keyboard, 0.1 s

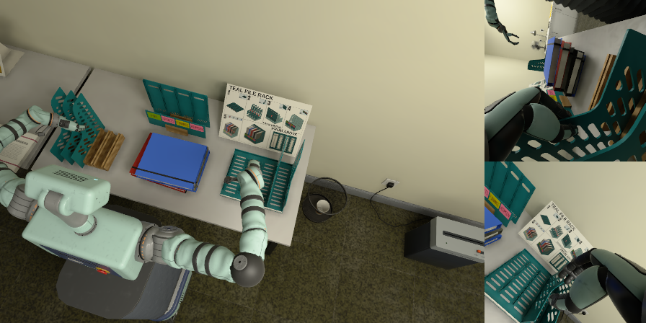R 91 1139 493, 0 100 0, 29 0 96, 27, tips 12 20 105, 18 59 105, 3 59 105. L -684 1354 809, 26 85 46, -94 10 34, 0, tips 13 -31 105, 18 -44 106, 3 -44 106. Base. Camera 1523, 5 90 43, 100 -5 0

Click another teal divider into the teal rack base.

L> r4 x1 thumb 1 -2 -1 index -1 6 -1 middle 0 3 0
